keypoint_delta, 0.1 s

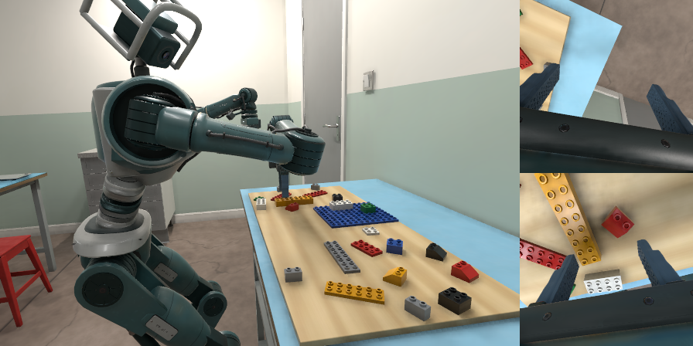R 66 252 914, 1 100 0, 3 0 -100, 75. L -45 143 1213, 0 100 0, -30 0 95, 110. Base. Camera 325, -1 21 98, 100 5 0

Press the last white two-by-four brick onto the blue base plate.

R455505512500501500495500500 L500500500
